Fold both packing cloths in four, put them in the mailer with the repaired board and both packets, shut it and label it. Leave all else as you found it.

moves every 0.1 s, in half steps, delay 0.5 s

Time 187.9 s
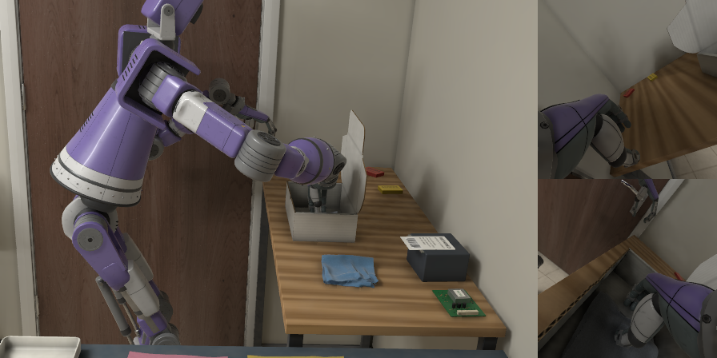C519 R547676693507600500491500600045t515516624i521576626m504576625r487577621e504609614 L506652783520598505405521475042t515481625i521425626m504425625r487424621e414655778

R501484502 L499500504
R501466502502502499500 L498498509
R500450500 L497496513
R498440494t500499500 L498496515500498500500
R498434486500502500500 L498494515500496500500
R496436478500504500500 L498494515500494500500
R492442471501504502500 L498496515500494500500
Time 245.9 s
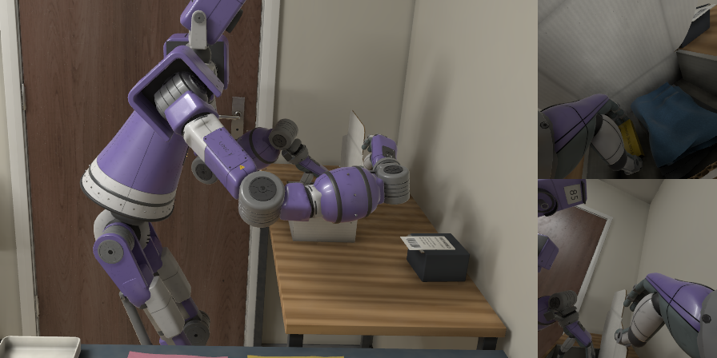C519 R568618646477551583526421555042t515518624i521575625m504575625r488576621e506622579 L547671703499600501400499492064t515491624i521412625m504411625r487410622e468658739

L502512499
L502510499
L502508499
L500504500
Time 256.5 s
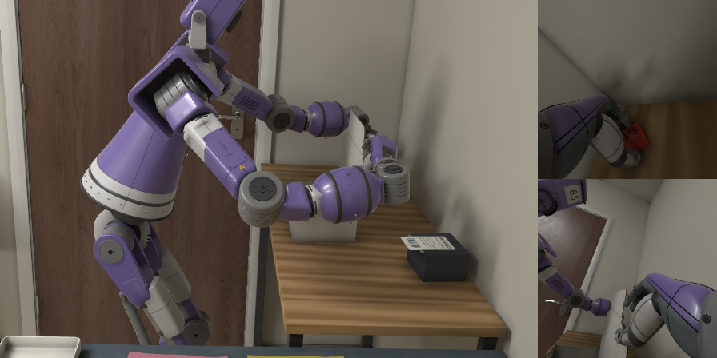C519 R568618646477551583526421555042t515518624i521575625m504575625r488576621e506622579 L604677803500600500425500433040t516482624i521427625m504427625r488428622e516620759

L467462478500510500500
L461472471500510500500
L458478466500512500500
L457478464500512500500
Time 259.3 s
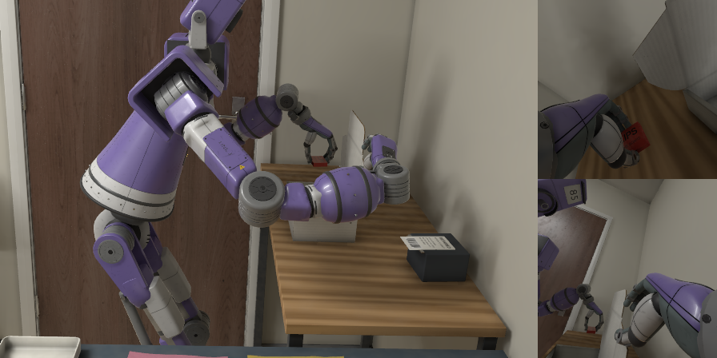C519 R568618646477551583526421555042t515518624i521575625m504575625r488576621e506622579 L551654753504600501401504487039t514482624i521428625m504428625r487428621e466649763

L495498443
L501500440
L505502439
L505502439
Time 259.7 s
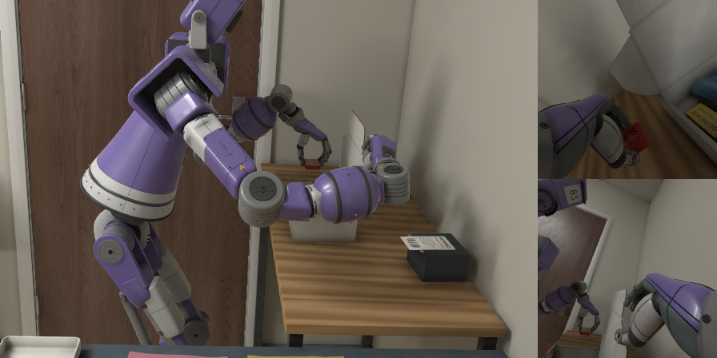C519 R568618646477551583526421555042t515518624i521575625m504575625r488576621e506622579 L546653741503600501400503496039t514482624i521428625m504428625r487428621e464650761

L505504439
L505504439
L507502438
L507502438500498500500
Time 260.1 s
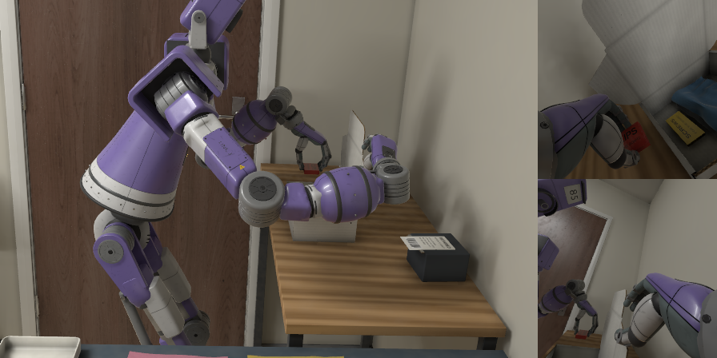C519 R568618646477551583526421555042t515518624i521575625m504575625r488576621e506622579 L545653729503600500400503500039t514482624i521428625m504428625r487428621e467652757

L508508442501496502500
L509520448499494502500
L508536461499494502500
L506546476499496502500
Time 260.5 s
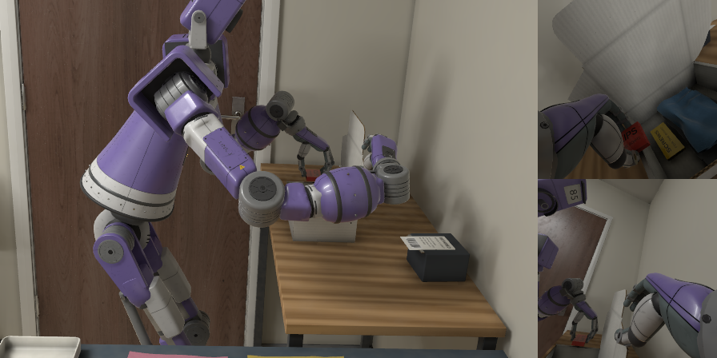C519 R568618646477551583526421555042t515518624i521575625m504575625r488576621e506622579 L546654716503600500400503500039t514482624i521428625m504428625r487428621e472654750

L501548487501498502500
L499544496501498502500
L500536500
L498526501499500502500
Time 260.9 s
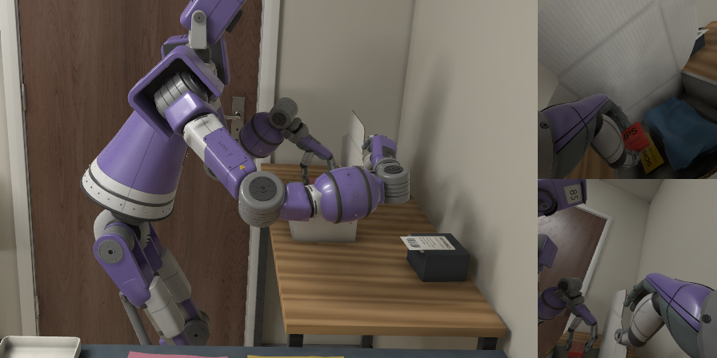C519 R568618646477551583526421555042t515518624i521575625m504575625r488576621e506622579 L547656704502600500400502496039t514482624i521428625m504428625r487428621e477656741

L498512501
L500504500500500500500t502482497
hold
L500500500
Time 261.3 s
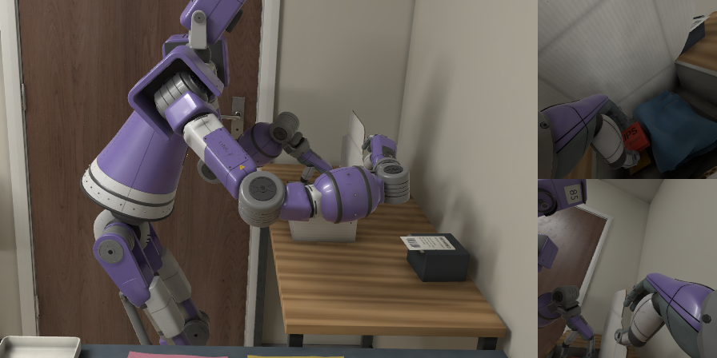C519 R568618646477551583526421555042t515518624i521575625m504575625r488576621e506622579 L547666702500600500400500494039t514482624i521428625m504428625r487428621e473657739

hold
L499504502
L499508502
L499512502
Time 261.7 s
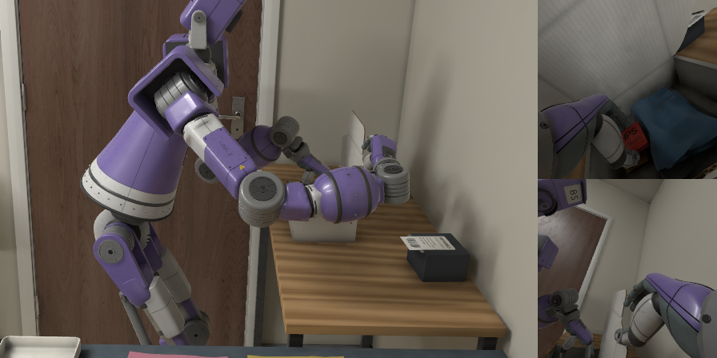C519 R568618646477551583526421555042t515518624i521575625m504575625r488576621e506622579 L547669702499600500400499494039t515482624i521428625m504428625r487428621e471658740

L501512502
L501512502
L500512500
L500512500
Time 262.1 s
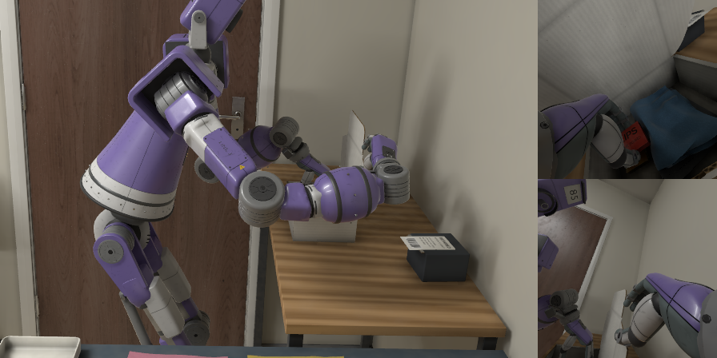C519 R568618646477551583526421555042t515518624i521575625m504575625r488576621e506622579 L547669702499600500400499494039t515482624i521428625m504428625r487428621e470658740

L501512502499500498500t500482496
L501508502
L500498500
L500498500501500502500
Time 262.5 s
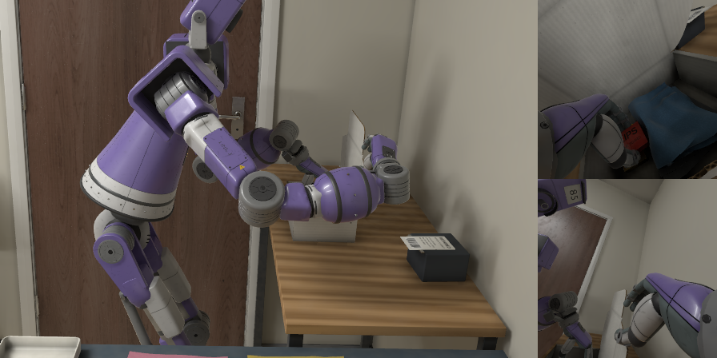C519 R568618646477551583526421555042t515518624i521575625m504575625r488576621e506622579 L547672702499600500400499494039t515482624i521428625m504428625r487428621e469658741

hold
hold
hold
hold
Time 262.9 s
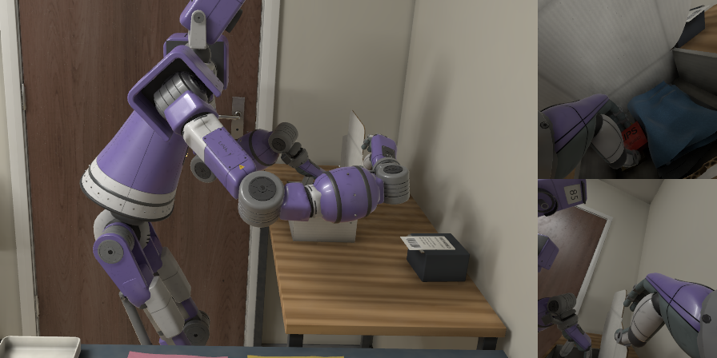C519 R568617646477551583526421555042t515518624i521575625m504575625r488576621e506622579 L547673702501600500400501494039t515482624i521428625m504428625r487428621e468658741

L501500498t499482497
L501500496
L500500494
hold
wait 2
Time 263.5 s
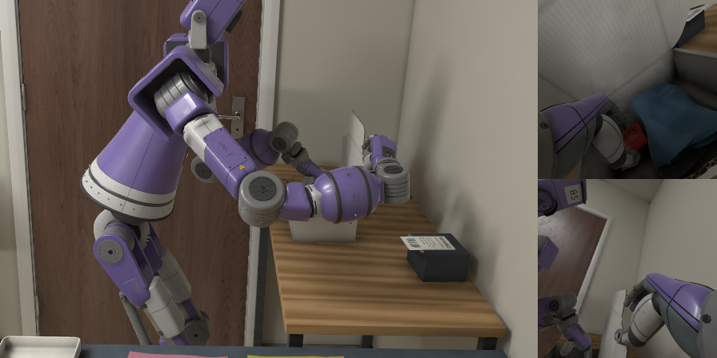C519 R568618646477551583526421555042t515518624i521575625m504575625r488576621e506622579 L547673702500600500400500494039t515482624i521428625m504428625r487428621e468658741

Lt500491498i500505499m500503499r500501500
Lt500499500i500501500m500501500r500501500
Lt500501500i500499500m500499500r500499500
Lt500501500i500498500m500498500r500498500
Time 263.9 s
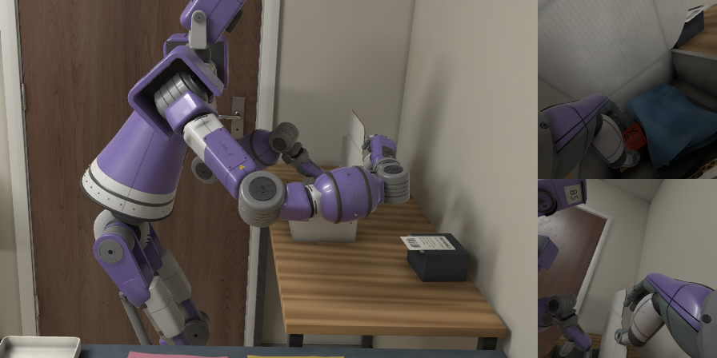C519 R568618646477551583526421555042t515518624i521575625m504575625r488576621e506622579 L547673701500600500400500494039t515482624i521428625m504428625r487428621e468658740

Lt500501500i500497500m500497500r500497500
Lt500502500i500497500m500497500r500497500
Lt500506500i500493500m500492500r500491500
Lt500504500
Li500495500
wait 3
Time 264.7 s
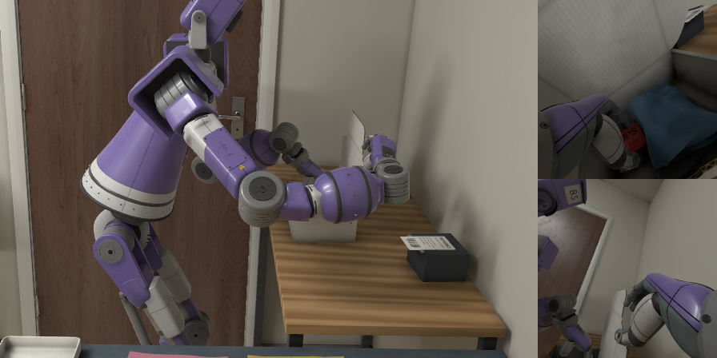C519 R568618646477551583526421555042t515518624i521575625m504575625r488576621e506622579 L547673701500600500400500494046t515485624i521425625m504425625r487425621e468658740

L499490498
L499476498
L499456496
L499442496499502498500
L500438500499504498500
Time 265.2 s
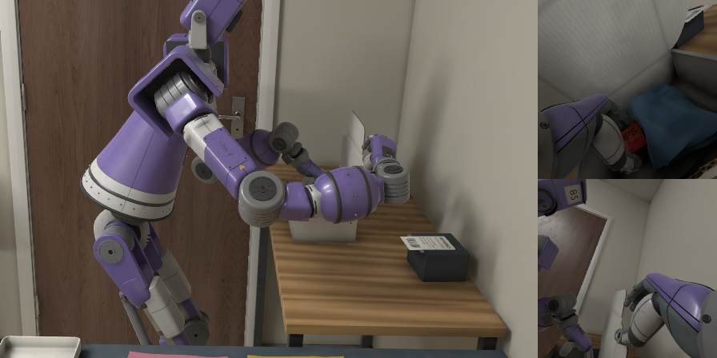C519 R568618646477551583526421555042t515518624i521575625m504575625r488576621e506622579 L547673701500600500400500494056t514489624i521418625m504418625r487417621e468658740

L498440509499506498500
L495452528491506498500
L492464548482506501500
L491472560478504502500
